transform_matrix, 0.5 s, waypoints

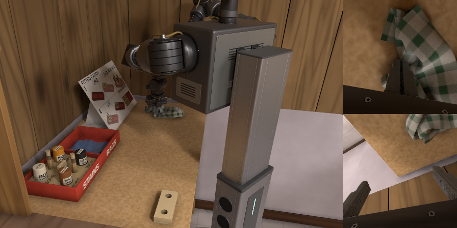R 417 -225 192, 15 -36 -92, 92 39 0, 110. L 567 -95 16, 28 -12 -95, -29 -96 4, 2. Base. Camera -571 807 683, 67 -61 -42, -66 -75 3
right matrix: -0.361 0.920 0.151 0.417 0.847 0.391 -0.360 -0.225 -0.390 -0.003 -0.921 0.192; gripper: 0.110
left matrix: 0.916 -0.288 0.280 0.567 -0.263 -0.957 -0.124 -0.095 0.303 0.040 -0.952 0.016; gripper: 0.002
base: 0.000 0.000 0.000

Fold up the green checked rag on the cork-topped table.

right matrix: -0.362 0.920 0.150 0.417 0.847 0.391 -0.360 -0.226 -0.390 -0.003 -0.921 0.192
left matrix: 0.917 -0.288 0.276 0.559 -0.264 -0.957 -0.122 -0.089 0.299 0.039 -0.953 0.042
